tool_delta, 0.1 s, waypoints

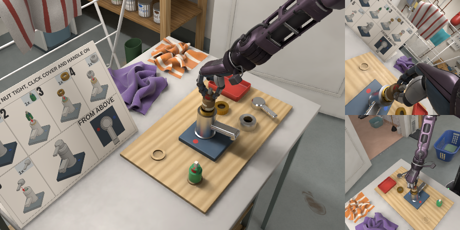R 106 638 721, 0 100 0, -83 0 56, 17, tips 13 23 104, 20 52 105, 5 52 105, -8 33 51, -17 33 46. Base. Camera 1683, 1 71 71, 100 -1 0

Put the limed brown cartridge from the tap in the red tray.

R495500477500500500485t501514496i499492498m499493497r500500499l500500499 B500500500
